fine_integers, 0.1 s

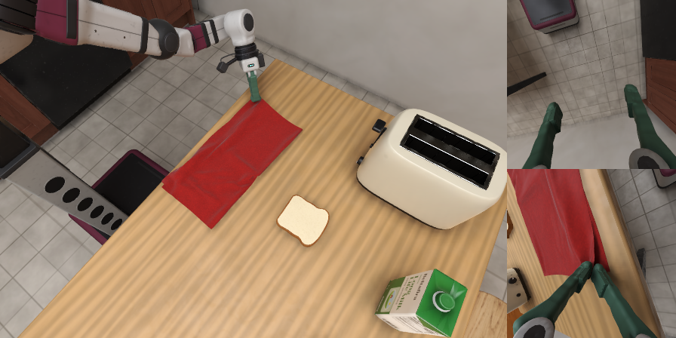R 449 -405 24, -29 -45 -85, 57 63 -53, 1. L 562 212 187, 0 0 -100, 0 100 0, 100. Camera -46 -757 730, 36 27 -89, 58 -82 -1
44885,-40487,2445,-10154,-27195,8194,125,56242,21184,18684,-12,-31413,-5,10000

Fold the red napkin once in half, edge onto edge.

44889,-40480,2447,-10146,-27192,8194,0,56233,21185,18687,-9,-31412,-3,10000
